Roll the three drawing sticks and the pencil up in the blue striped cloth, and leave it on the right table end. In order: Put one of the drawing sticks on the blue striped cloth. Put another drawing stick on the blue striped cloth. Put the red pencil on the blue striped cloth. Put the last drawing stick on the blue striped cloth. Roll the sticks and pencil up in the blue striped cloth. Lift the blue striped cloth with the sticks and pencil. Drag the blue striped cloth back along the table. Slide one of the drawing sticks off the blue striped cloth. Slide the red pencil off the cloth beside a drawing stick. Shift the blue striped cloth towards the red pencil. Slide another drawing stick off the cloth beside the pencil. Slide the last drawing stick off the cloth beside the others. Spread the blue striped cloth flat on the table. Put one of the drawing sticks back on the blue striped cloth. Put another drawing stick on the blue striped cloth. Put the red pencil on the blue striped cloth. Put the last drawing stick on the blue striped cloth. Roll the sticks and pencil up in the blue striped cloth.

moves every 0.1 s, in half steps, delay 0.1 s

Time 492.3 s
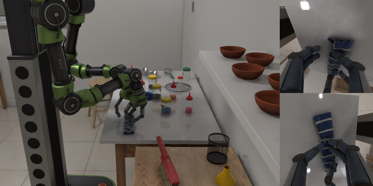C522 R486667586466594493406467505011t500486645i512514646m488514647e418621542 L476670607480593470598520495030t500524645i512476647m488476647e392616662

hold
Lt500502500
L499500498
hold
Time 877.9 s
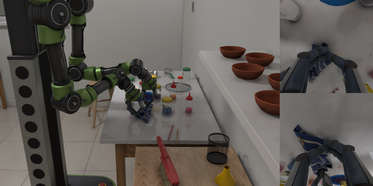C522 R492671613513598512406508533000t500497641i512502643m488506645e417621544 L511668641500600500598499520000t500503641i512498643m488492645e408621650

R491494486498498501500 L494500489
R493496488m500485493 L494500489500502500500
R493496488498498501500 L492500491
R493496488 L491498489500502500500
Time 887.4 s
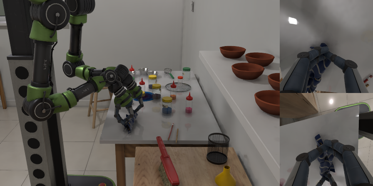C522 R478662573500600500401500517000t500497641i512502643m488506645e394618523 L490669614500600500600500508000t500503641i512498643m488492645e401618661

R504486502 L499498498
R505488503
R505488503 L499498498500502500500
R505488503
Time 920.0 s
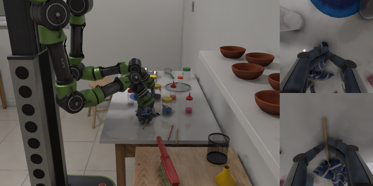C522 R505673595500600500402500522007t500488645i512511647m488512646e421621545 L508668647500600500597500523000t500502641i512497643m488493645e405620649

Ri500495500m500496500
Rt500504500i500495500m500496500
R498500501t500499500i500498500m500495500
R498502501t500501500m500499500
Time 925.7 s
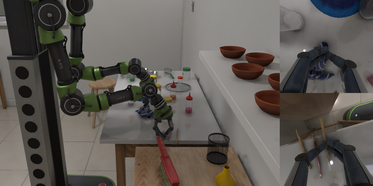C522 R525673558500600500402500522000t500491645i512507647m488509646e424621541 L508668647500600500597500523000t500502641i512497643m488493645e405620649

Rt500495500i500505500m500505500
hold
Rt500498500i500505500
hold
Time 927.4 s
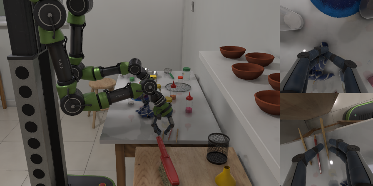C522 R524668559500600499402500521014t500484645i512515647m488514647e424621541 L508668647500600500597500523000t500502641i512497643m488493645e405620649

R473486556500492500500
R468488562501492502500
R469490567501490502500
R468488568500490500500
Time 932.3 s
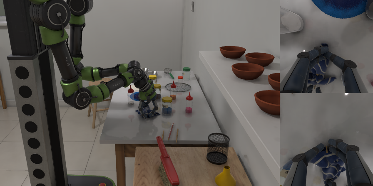C522 R508670607500600491400499491011t500486645i512513647m488514647e427619551 L507672647500600500597500523000t500502641i512497643m488493645e403620649

R496500514
R496500514
R496498514
R496500514
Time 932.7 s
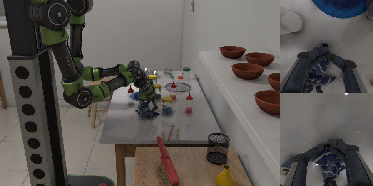C522 R508670609500600491400499491011t500486645i512513647m488514647e428619553 L507672647500600500597500523000t500502641i512497643m488493645e403620649

R496500514
R497500513
R497500513
R499498511
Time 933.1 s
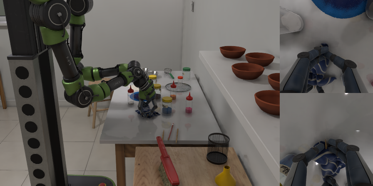C522 R507671612500600491400499491011t500486645i512513647m488514647e429618554 L507672647500600500597500523000t500502641i512497643m488493645e403620649

R498500510
hold
hold
hold
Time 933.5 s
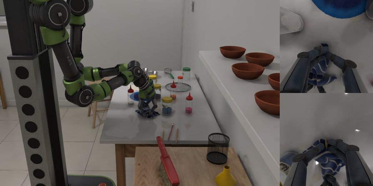C522 R507671613500600491400499491011t500486645i512513647m488514647e429618555 L507672647500600500597500523000t500502641i512497643m488493645e403620649

R499498498503498500500
R497500500
R497500500506500501500
hold
hold
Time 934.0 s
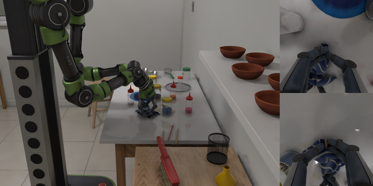C522 R507671614500600493400499490011t500486645i512513647m488514647e429618555 L507672647500600500597500523000t500502641i512497643m488493645e403620649

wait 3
Rt500505500i500495500m500495500
hold
Ri500495500m500495500
Rt500505500i500494500m500495500
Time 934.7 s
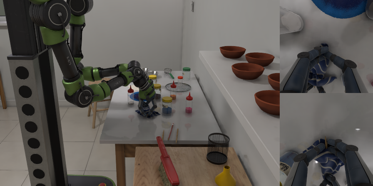C522 R507671614500600493400499490005t500489645i512511647m488511647e429618554 L507672647500600500597500523000t500502641i512497643m488493645e403620649

Rt500499500i500494500m500499500
Rt500504499i500496499m500497499
Rt500508497i500494497m500494498
hold
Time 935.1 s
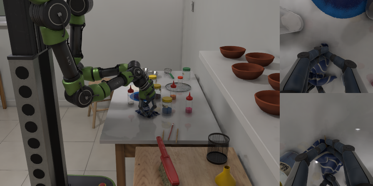C522 R507671614500600493400499490000t500490646i512506647m488508647e429618554 L507672647500600500597500523000t500502641i512497643m488493645e403620649

hold
Rm500497499
hold
hold
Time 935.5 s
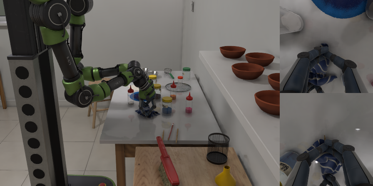C522 R507671614500600493400499490000t500495644i512504646m488505646e429618554 L507672647500600500597500523000t500502641i512497643m488493645e403620649

hold
hold
hold
R499500498502500499500
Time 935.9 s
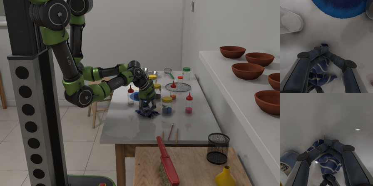C522 R507671614500600493400499490000t500495644i512504646m488505646e429618554 L507672647500600500597500523000t500502641i512497643m488493645e403620649

R500502500503500500500
R500504500504500499500
R498504501504500499500
R497506500504500499500
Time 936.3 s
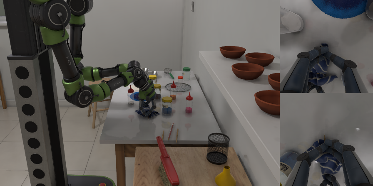C522 R508671614500600495400499490000t500495644i512504646m488505646e429618554 L507672647500600500597500523000t500502641i512497643m488493645e403620649

R497506500504500499500
R497506500506500501500
R499498498500500500500
R499498498500500500500
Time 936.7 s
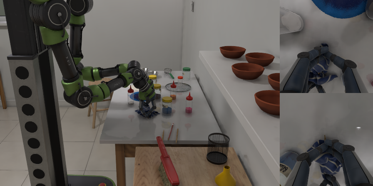C522 R507672614500600498400500490000t500495644i512504646m488505646e428619553 L507672647500600500597500523000t500502641i512497643m488493645e404620649

hold
hold
R497498500
hold
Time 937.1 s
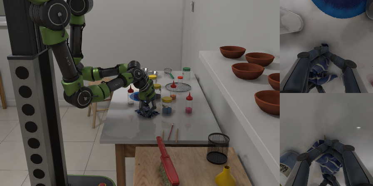C522 R508672614500600497400500490000t500495644i512504646m488505646e428619553 L507672647500600500597500523000t500502641i512497643m488493645e404620649

hold
hold
hold
Rt500503499i500497499
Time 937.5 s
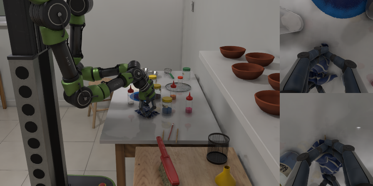C522 R507672614500600497400500490000t500495644i512504646m488505646e428619553 L507672647500600500597500523000t500502641i512497643m488493645e404620649

R499500498t500504499m500497499
R499502498
Rt500503499
R497504500
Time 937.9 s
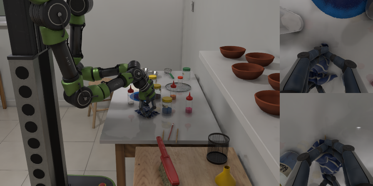C522 R507672614500600498400500490000t500495645i512504646m488505646e428619553 L507672647500600500597500523000t500502641i512497643m488493645e403620649

Rt500504498i500496499
Rm500496499
Rt500505498
hold
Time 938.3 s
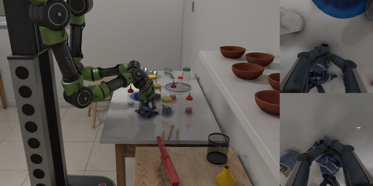C522 R507672614501600498400500490000t500495645i512504646m488505646e428619553 L507672647500600500597500523000t500502641i512497643m488493645e404620649

Rm500496498
hold
Ri500496498
hold
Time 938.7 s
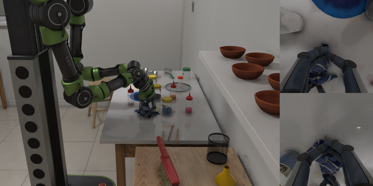C522 R507672614501600498400500490000t500495645i512503646m488504646e428619553 L507672647500600500597500523000t500502641i512497643m488493645e404620649

hold
hold
hold
hold
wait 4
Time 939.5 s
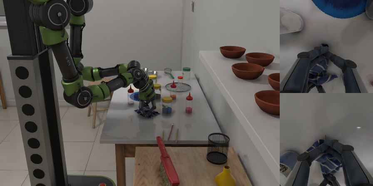C522 R507672614500600498400500490000t500495645i512503646m488504646e428619553 L507672647500600500597500523000t500502641i512497643m488493645e404620649

R497502497
hold
hold
hold
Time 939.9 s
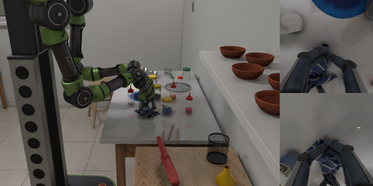C522 R507672614501600498400500490000t500495645i512503646m488504646e428619553 L507672647500600500597500523000t500502641i512497643m488493645e404620649

hold
hold
hold
hold
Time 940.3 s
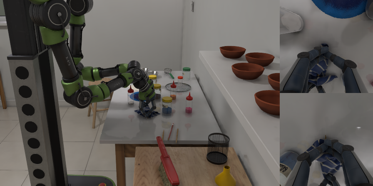C522 R507672614501600498400500490000t500495645i512503646m488504646e428619553 L507672647500600500597500523000t500502641i512497643m488493645e404620649

hold
hold
hold
hold
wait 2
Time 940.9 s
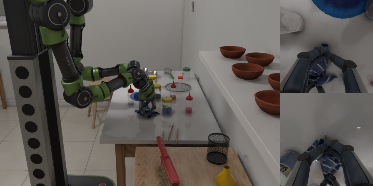C522 R507672614501600498400500490000t500495645i512503646m488504646e428619553 L507672647500600500597500523000t500502641i512497643m488493645e404620649

hold
hold
hold
hold
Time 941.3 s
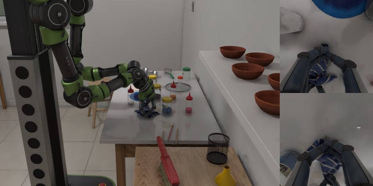C522 R507672614500600498400500490000t500495645i512503646m488504646e428619553 L507672647500600500597500523000t500502641i512497643m488493645e404620649

hold
hold
hold
hold
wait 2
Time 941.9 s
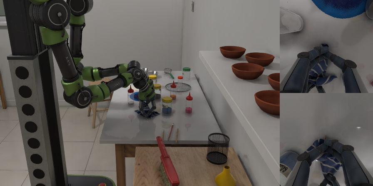C522 R507672614500600498400500490000t500495645i512503646m488504646e428619553 L507672647500600500597500523000t500502641i512497643m488493645e404620649

hold
Rt500504498i500497499m500497499
hold
hold
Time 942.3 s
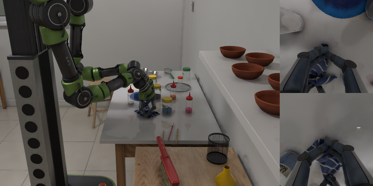C522 R507672614500600498400500490000t500495645i512504646m488504646e428619553 L507672647500600500597500523000t500502641i512497643m488493645e404620649

hold
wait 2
Rt500501500i500499499m500499500
R500502500t500496501i500504500m500504501
Rt500492501i500507500m500507501
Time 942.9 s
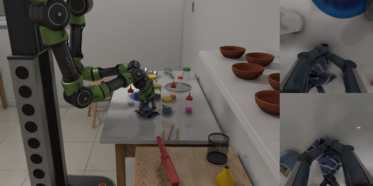C522 R507672614500600498400500490000t500495645i512504646m488504646e428619553 L507672647500600500597500523000t500502641i512497643m488493645e404620649

Rt500492501m500507501
Rt500493500
Rt500498500m500502500
Ri500501500
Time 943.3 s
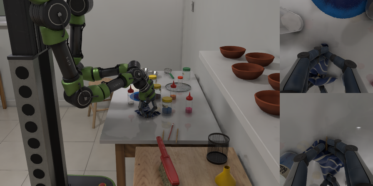C522 R508673614500600497400500490007t500487645i512510646m488511647e428619553 L507672647500600500597500523000t500502641i512497643m488493645e404620649

Rm500501500
hold
R499500498
hold
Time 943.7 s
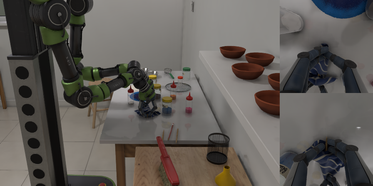C522 R508673614500600497400500490007t500487645i512511646m488512647e428619553 L507672647500600500597500523000t500502641i512497643m488493645e403620649

hold
hold
hold
hold
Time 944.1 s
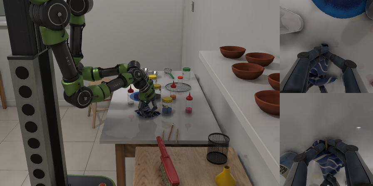C522 R508673614500600497400500490007t500487645i512511646m488511647e428619553 L507672647500600500597500523000t500502641i512497643m488493645e403620649

R497502500t500505500i500496500m500495500
hold
R499504498t500505500i500496500m500495500
Rt500502499i500498499m500498499
